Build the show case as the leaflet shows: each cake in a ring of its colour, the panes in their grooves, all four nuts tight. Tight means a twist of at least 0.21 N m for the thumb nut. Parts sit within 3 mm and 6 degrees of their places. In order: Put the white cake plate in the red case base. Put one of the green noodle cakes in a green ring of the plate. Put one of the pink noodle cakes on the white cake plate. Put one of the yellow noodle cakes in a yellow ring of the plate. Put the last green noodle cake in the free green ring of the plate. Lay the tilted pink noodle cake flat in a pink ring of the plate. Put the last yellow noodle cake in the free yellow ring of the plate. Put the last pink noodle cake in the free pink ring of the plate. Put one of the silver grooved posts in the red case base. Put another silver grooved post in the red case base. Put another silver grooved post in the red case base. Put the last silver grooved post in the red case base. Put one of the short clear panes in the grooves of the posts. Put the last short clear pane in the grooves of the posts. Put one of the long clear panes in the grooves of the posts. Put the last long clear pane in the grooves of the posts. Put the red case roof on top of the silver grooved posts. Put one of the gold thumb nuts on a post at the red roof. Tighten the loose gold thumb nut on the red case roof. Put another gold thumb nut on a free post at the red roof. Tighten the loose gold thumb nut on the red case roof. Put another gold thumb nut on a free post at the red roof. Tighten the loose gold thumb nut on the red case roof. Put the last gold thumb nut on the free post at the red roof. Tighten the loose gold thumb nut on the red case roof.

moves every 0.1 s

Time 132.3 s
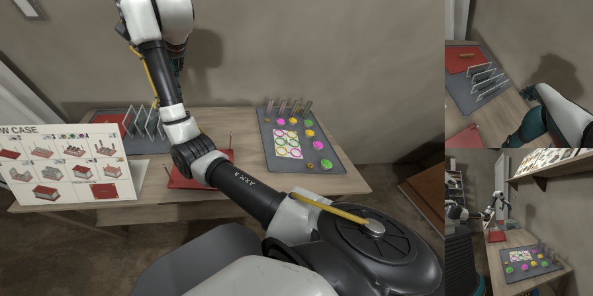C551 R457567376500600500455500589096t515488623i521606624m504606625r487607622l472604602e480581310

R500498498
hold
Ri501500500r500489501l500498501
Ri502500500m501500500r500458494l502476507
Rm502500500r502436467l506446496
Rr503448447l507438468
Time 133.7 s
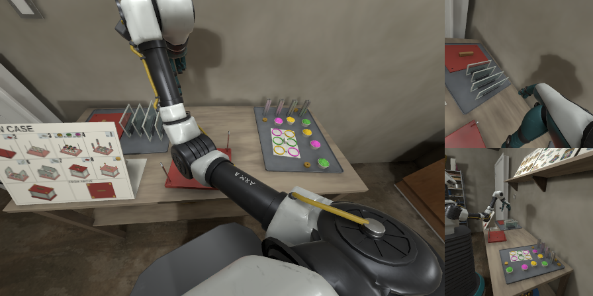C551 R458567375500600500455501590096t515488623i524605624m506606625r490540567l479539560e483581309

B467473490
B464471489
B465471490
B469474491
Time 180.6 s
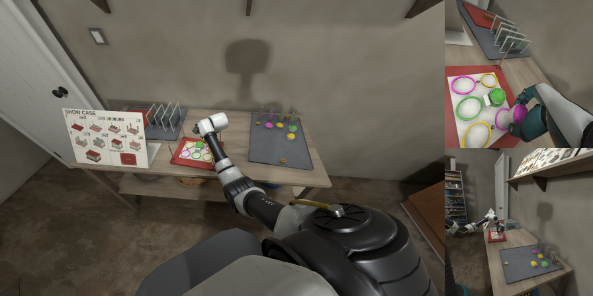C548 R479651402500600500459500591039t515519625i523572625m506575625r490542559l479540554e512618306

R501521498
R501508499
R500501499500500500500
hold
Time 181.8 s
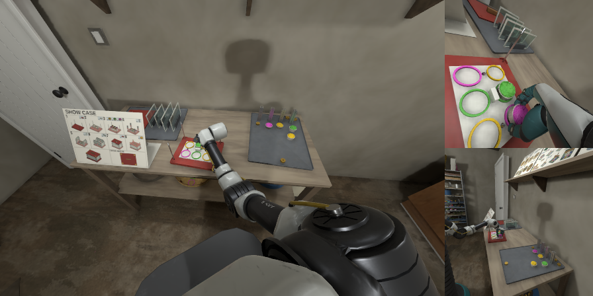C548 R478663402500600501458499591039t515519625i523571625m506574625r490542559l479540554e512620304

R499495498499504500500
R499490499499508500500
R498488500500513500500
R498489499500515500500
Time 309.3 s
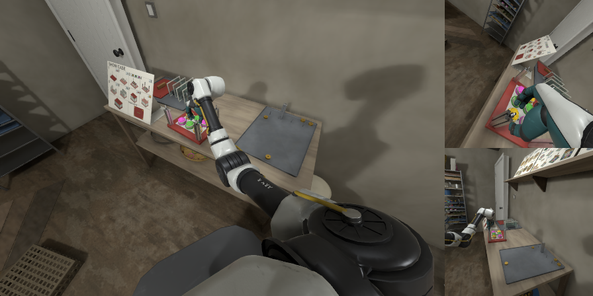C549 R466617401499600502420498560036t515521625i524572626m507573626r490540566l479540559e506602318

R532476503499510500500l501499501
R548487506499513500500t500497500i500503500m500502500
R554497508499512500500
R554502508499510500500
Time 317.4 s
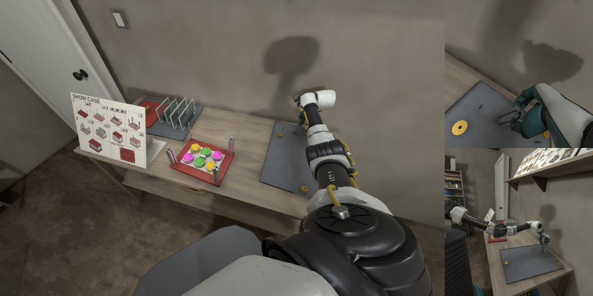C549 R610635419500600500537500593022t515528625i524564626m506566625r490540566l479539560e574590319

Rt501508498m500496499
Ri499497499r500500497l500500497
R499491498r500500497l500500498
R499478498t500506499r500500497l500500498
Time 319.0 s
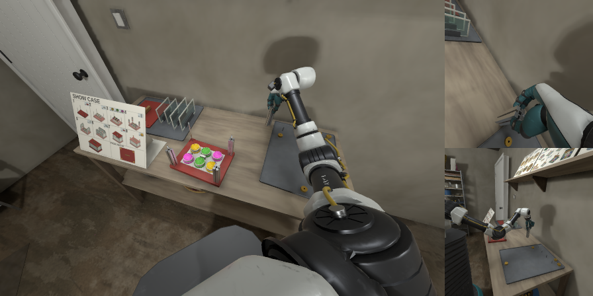C549 R559612414501600499478501598020t515529624i524564625m507565625r490541559l478540554e571596318

R444486492500481501500
R444487491500481501500
R445488491500482500500
R445487492500482500500
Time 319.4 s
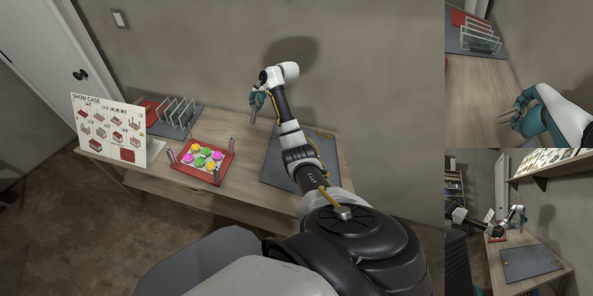C549 R536608412501600499453501589020t515529624i524564625m507565625r490541559l478540554e559598322

R444487492501482501500
R444487492501483501500
R446487491501485500500
R446486490500486500500
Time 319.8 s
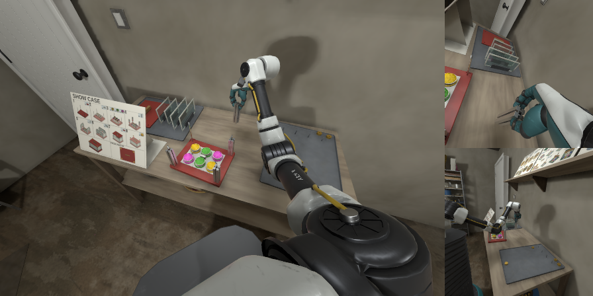C549 R514603409500600501434500575020t515529624i524564625m507565625r490541559l478540554e542598326

R446485488500486500500
R445485487500487500500
R446486488500488500500
R445487489500489500500
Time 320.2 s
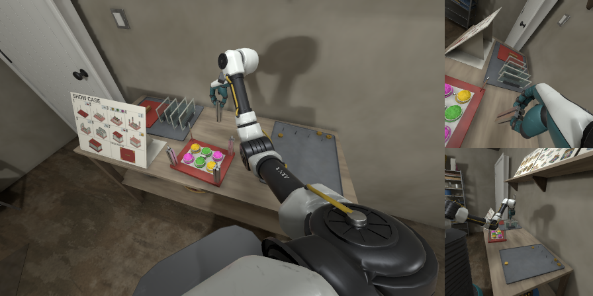C549 R494599405500600500423500563020t515529624i524564625m507565625r490541559l478540554e525595327

R445487489500489500500
R445487489500490500500
R446487489500490500500
R447488489500491500500
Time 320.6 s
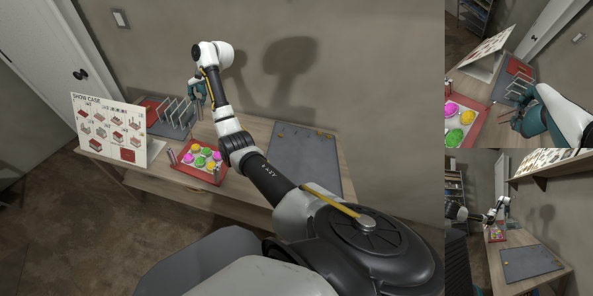C549 R469594401501600500413501549020t515529624i524564625m507565625r490541559l478540554e508589327

R453491489500492500500
R465496492500494500500
R480500495500496500500
R492500497
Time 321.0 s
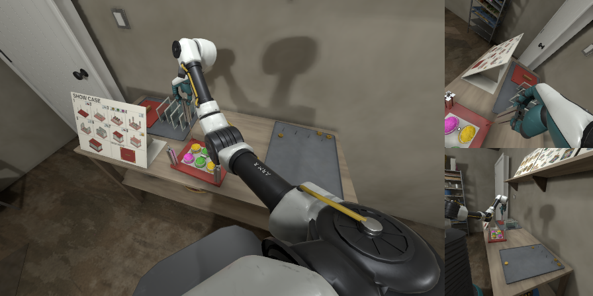C549 R456593398501600499409501542020t515529624i524564625m507565625r490541559l478540554e499583325

hold
R500498498501500501500
hold
hold
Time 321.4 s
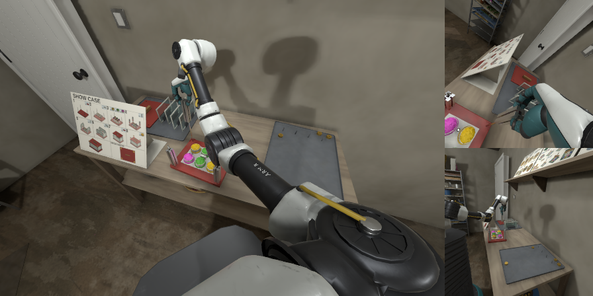C549 R456593398500600500409500542020t515529624i524564625m507565625r490541559l478540554e498584325

hold
R500499499500499499500t502506499i500498500m499496499r500501499
R500501498501498498500
R500503498502498498500
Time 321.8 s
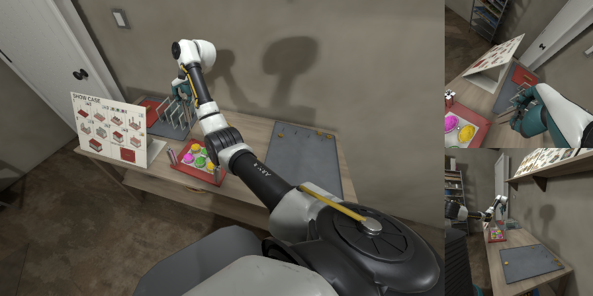C549 R456594398502600501409501541020t516529625i524565626m506564625r490542559l478540554e498583325

R499504497
R499504498
R500503498t499506498i500496499
R500503498
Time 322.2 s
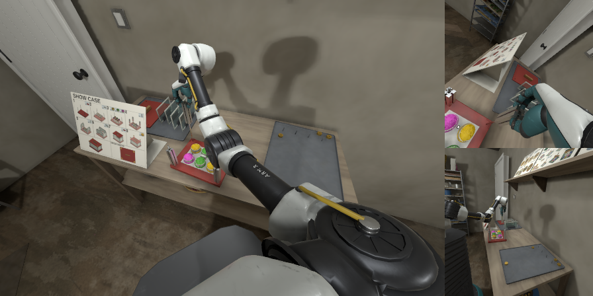C549 R456596398502600502408501540020t516529624i524565626m506564625r490542559l478540554e498585324

R499503499499500500500
R498503501498500499500
R498502502498500499500
R498503502498500499500
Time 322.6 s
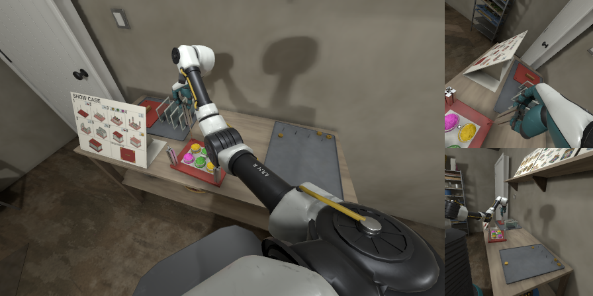C549 R456599399503600499408503540020t516529624i524564626m506564625r490542559l478540554e498584324

R499503500
R499502499
R499503498
R499503498
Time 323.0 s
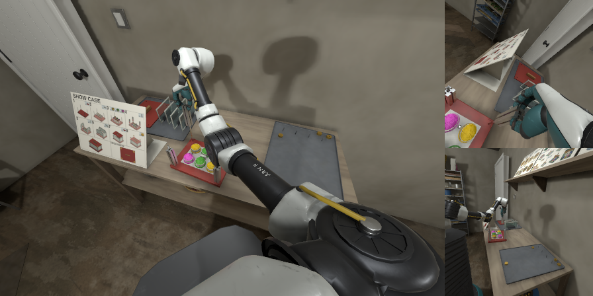C549 R456601399503600498409504540020t516529624i524564626m506564625r490542559l478540554e498584324

R500504498
R500502498501500500500
hold
R500499498
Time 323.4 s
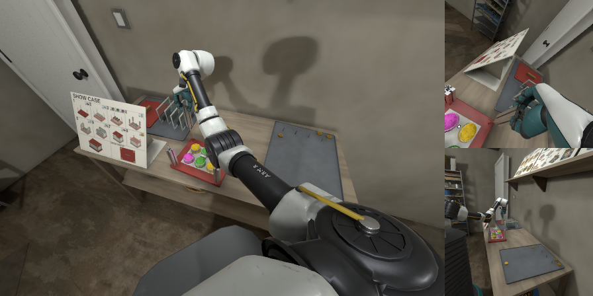C549 R456602399503600499409504540020t516529624i524564626m506564625r490542559l478540554e498585324

hold
hold
R501512496502499501500t500508498
R502528494503498502500t500512497i499495499m500494498l500501499
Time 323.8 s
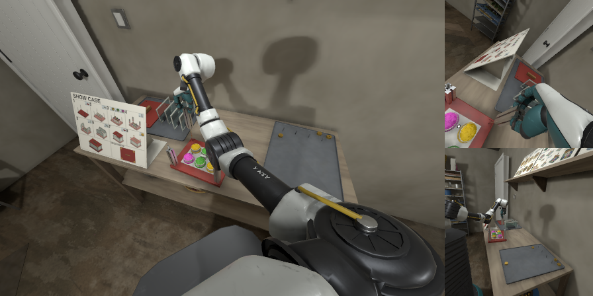C549 R456606399503600500408502539020t515529624i524564626m506564625r490542559l478540554e499587323

R502540494502498501500t500513496i499494498m500494497r499501498
R501541497500499500500m500493497l500501498
R500538497
R500532497498500499500t501513497r500500499
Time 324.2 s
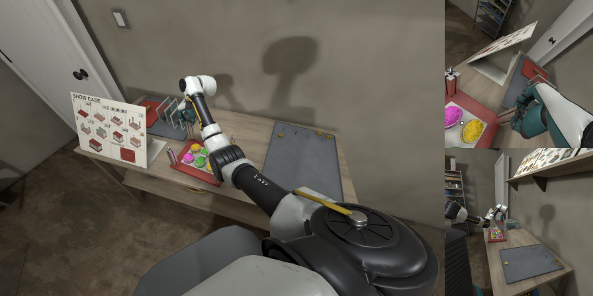C549 R456623398502600500408502538019t515530624i524564625m506564625r490543557l478541552e501597319

R500520498498500499500
R500512498497500499500
R499507498497500499500
R499505498498500499500
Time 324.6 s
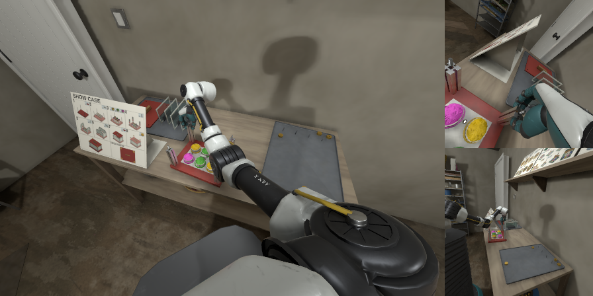C549 R456629398504600496408505538019t515530624i524564625m506564625r490543557l478541551e502597319

R499504498499500499500
R499503498
R500501498504500502500
R500499498508500503500
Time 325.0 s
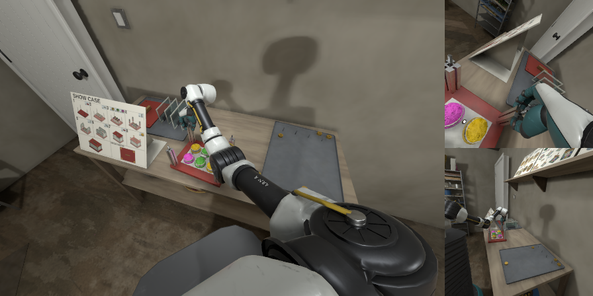C549 R456630398502600499408502538019t515529624i524564625m506564625r490543557l478541551e502598318

R500498498506500502500
hold
hold
R499498499501500500500
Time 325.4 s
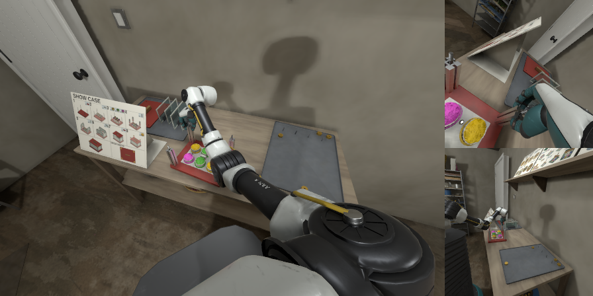C549 R456630398501600503408500538019t515530624i524564625m506564625r490543557l478541551e502601317

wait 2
R500499499t500507498i499497499m500497499
Rt500499500i500499500m500499500
Rt500498500i500502500m500502500
Rt500496500i500504500m500504500
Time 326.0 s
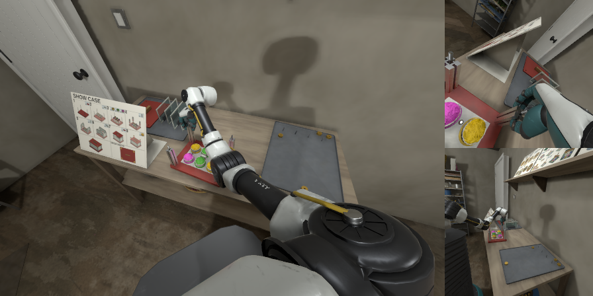C549 R456630398501600504408500538023t515527625i524565625m506565625r490543557l478541551e502601317

Rt500493500i500508500m500508500r500499502l500500501
Rt500493500r500499504l500499504
Rt500496500i500504500l500499503
Rr500497504l501498505
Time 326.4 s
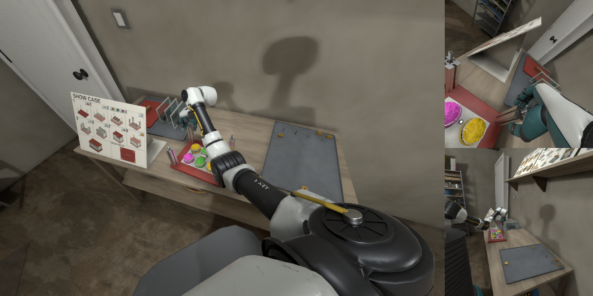C549 R456630398501600504408500538036t515521624i524572625m506572625r490541560l478540555e502601317

R500491498r500498504l501500503
R500480498l500500503
R499469498r500500502l500500502
R498465498r500500502l501499502
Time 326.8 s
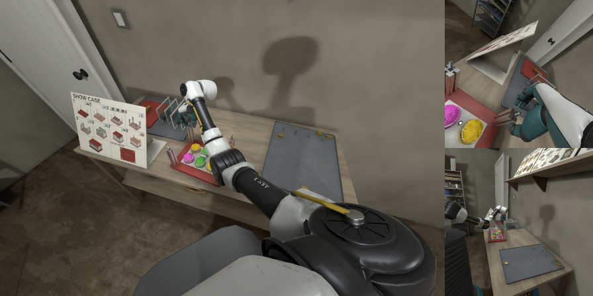C549 R456624398501600504408500538036t515521624i524572625m506572625r490539564l478540558e502600317

R507467499500501500500t500504500i500499500m500499500r500501502
R524473502499504501500t501508499i500497500m500497499r500501500l501500499
R540483505499505501500t500505500i500495500m500495500r500501501l500500501
R549492506499505501500t500501500i500501500m501500500
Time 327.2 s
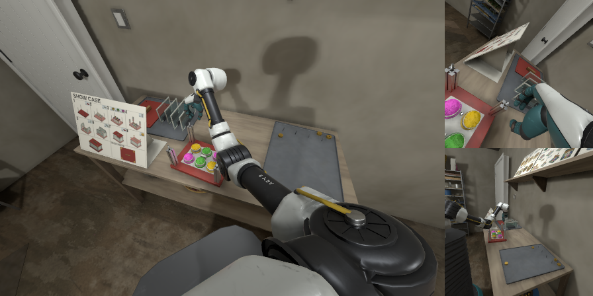C549 R468613400500600503410499543027t515527624i524569625m506569625r490540565l479539559e507598321

R552499506500504500500t500503500i500499500m500498500r500500501l500499500
R553503505500504500500t500501500i500498500m500498500l501500500
R553504504500504500500t500504499l500500499
R553505503499505500500t500508498i499495499m500496499r500500497l500501498
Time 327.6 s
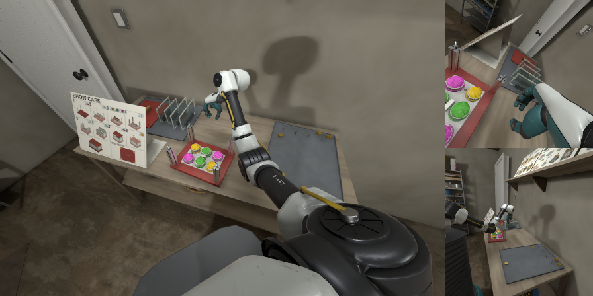C549 R490615402500600503412499548023t515529624i524567625m506567625r490540566l479539559e524603322

R553504504499506500500t500501500i500499500m500499500r499500500l499500500
R553503506500506500500t500504499i500498499m500498499r500500499l500500499
R553501506500506500500t500495502i500501501m500501501r500500502l500500501
R553501505499506500500t500495501l501500501
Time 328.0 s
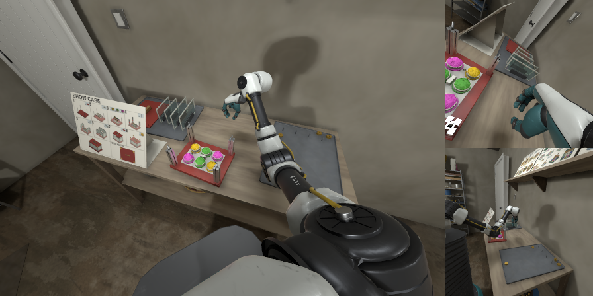C549 R512617405500600502417499556020t515531624i524566625m506566625r490540565l478539559e543604322

R553501504499506500500
R553501503499507500500t500498500
R552500503500507501500
R553501503499506501500
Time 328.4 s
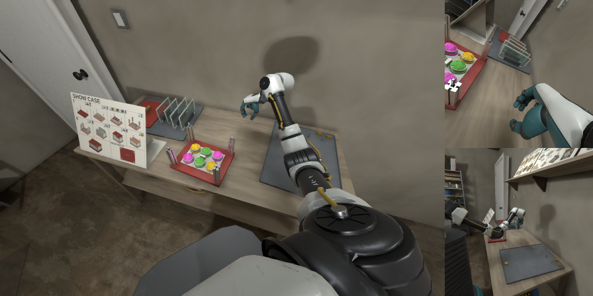C549 R534618406500600501423499563024t515527624i523566626m506567625r490540566l479539560e561601320

R547502503499505500500
R534502502500504500500
R519501501500503500500
hold
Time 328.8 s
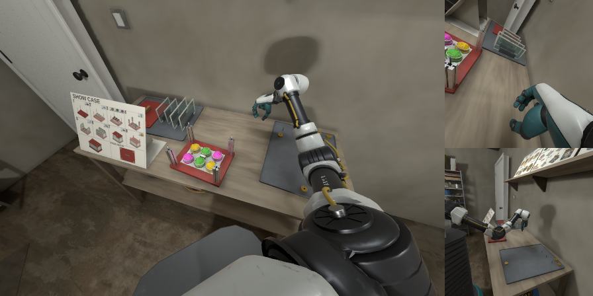C549 R546619408499600500426499567024t515527624i523566626m506567625r490540566l479539560e570596318

hold
hold
hold
R500498498
B503502503
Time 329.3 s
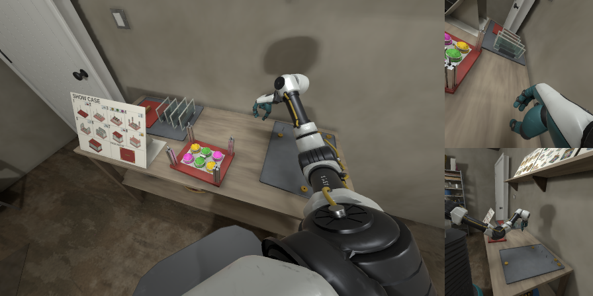C549 R546619408499600500426500567024t515527624i523566626m506567625r490540566l479539560e571596318

B509505508
B516509513
B523512518
B529516523
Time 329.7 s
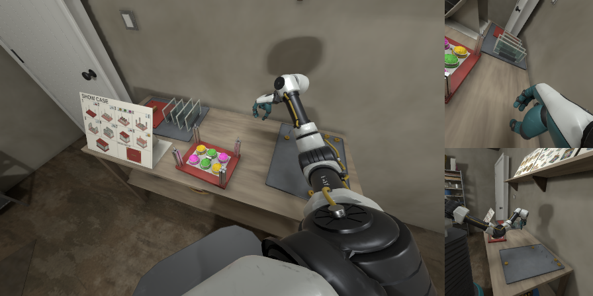C549 R546619408499600500426499567024t515527624i523566626m506567625r490540566l479539560e569596319

B534519528
B538522532
B542524534
B545526537
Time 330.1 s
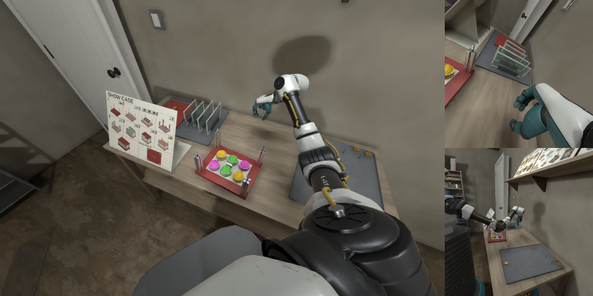C549 R546619408499600500426499567024t515527624i523566626m506567625r490540566l479539560e570596318

B547527539
B548528540
B548528540
B548528540
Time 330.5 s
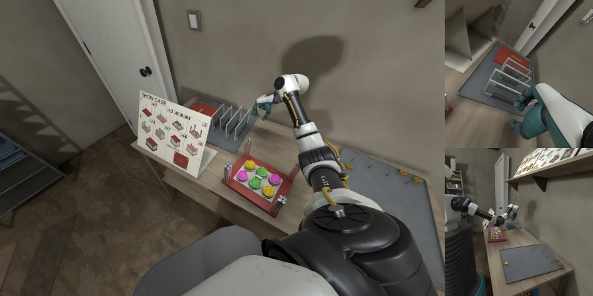C549 R546619408499600500426500567024t515527624i523566626m506567625r490540566l479539560e570596317

B546527538
B543525536
B540523533
B536521530
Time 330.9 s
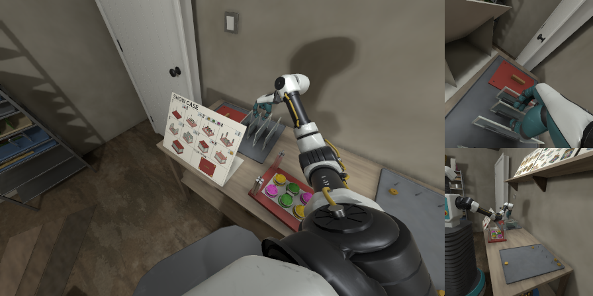C549 R547619407500600500426500567024t515527624i523566626m506567625r490540566l479539560e572596317

B531518525
B525514521
B519510516
B512507510
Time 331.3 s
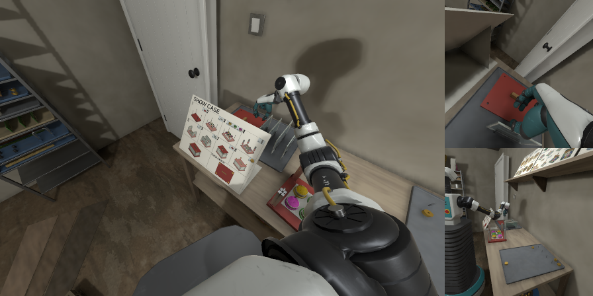C549 R547619407500600500426500567024t515527624i523566626m506567625r490540566l479539560e571596318

B506503505
hold
hold
hold
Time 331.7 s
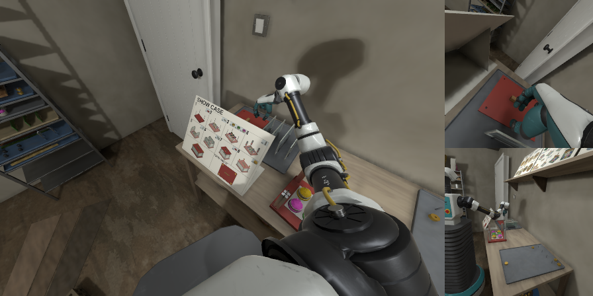C549 R547619408499600500426499567024t515527624i523566626m506567625r490540566l479539560e571596317

hold
hold
hold
hold
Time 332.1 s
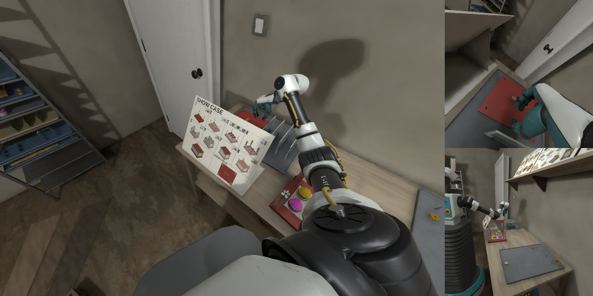C549 R546619408500600500426500567024t515527624i523566626m506567625r490540566l479539560e571596318

hold
R512502504
R525505510500499500500
R534506514500498500500
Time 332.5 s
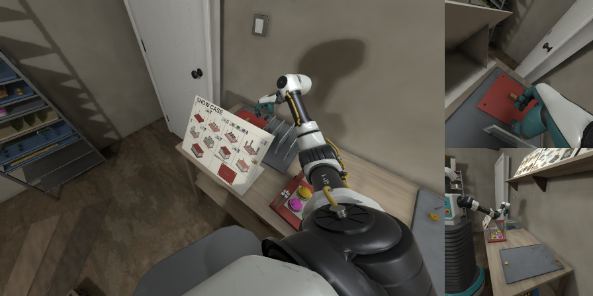C549 R551621410499600500426500567024t515527624i523566626m506567625r490540566l479539560e571594319

R534506513500498499500
R524509509500498499500
R512512504
R504508501
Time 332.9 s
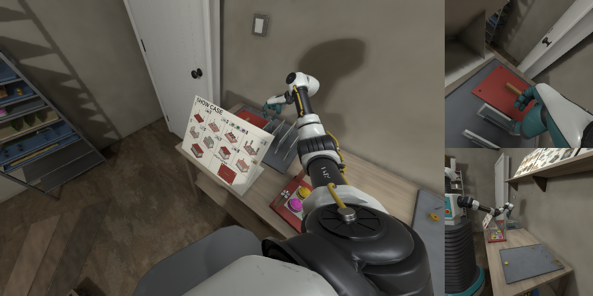C549 R562625415500600499424500565024t515527624i523566626m506567625r490540566l479539560e568589324

hold
hold
hold
hold
R501508496t500503499i500498499m500498499
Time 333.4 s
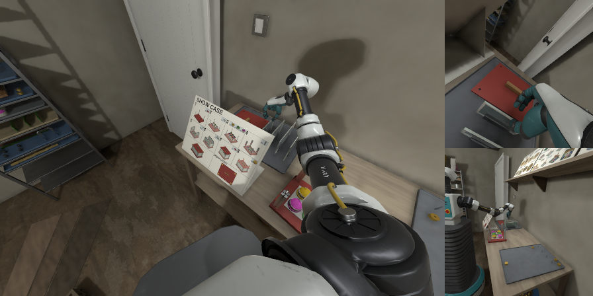C549 R562626415500600500424500565024t515527624i523566626m506567625r490540566l479539560e567589324

R502518495501499500500t500506499i500496499m500497499r500500497l500500498
R501522495t500505500i500495500m500495500r500500499l500499500
R500517497r500500501l500500501
R499510498t500502501i500497501m500496501r500500501l500500501
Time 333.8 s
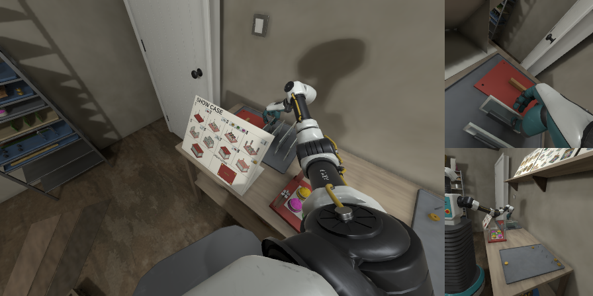C549 R563634414500600500423500564015t515532624i523562625m506562625r490540565l479539559e568592322

Rt500502500i500498500m500499500
Rt500506499i500496499m500497499r500500497l501500498
Rt500502499i500497499m500498499r500501500l501500500
Rt500505499i500496499m500496499r500500498l500500498
